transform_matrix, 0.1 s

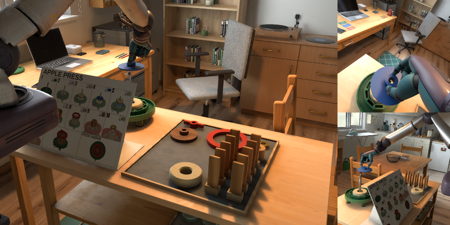R 714 51 269, -6 36 -93, 97 23 2, 16, tips 15 26 124, 15 69 126, 7 45 63, -11 42 56, -22 42 51. Base. Camera -425 -663 651, 82 39 -41, 43 -90 1
matrix: -0.220 0.974 -0.061 0.714 0.906 0.227 0.356 0.051 0.361 0.024 -0.932 0.269; gripper: 0.016; thumb: 0.015 0.026 0.124; index: 0.015 0.069 0.126; middle: 0.007 0.045 0.063; ring: -0.011 0.042 0.056; little: -0.022 0.042 0.051
base: 0.000 0.000 0.000

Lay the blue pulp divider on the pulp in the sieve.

matrix: -0.264 0.962 -0.066 0.730 0.896 0.270 0.353 0.076 0.358 0.034 -0.933 0.256; gripper: 0.001; thumb: 0.017 0.045 0.118; index: 0.018 0.050 0.120; middle: 0.007 0.044 0.063
